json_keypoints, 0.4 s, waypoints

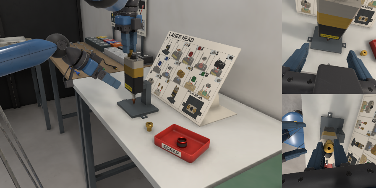R 553 215 240, 0 0 -100, 99 12 0, 25. L 455 200 143, 76 -13 -64, -17 -98 0, 94. Base. Camera 15 -511 453, 58 71 -40, 77 -63 0
{"right": {"points": [553.2, 215.5, 359.8, 531.3, 212.8, 239.8, 575.6, 218.2, 239.9]}, "left": {"points": [363.9, 216.2, 220.2, 444.7, 144.0, 143.4, 464.5, 256.3, 143.3]}, "base": [0.0, 0.0, 0.000]}

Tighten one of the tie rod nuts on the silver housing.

{"right": {"points": [553.2, 215.4, 360.0, 520.1, 211.2, 240.0, 586.4, 219.4, 240.1]}, "left": {"points": [363.7, 216.0, 220.3, 444.6, 143.8, 143.6, 464.3, 256.1, 143.4]}, "base": [0.1, 0.1, 0.000]}
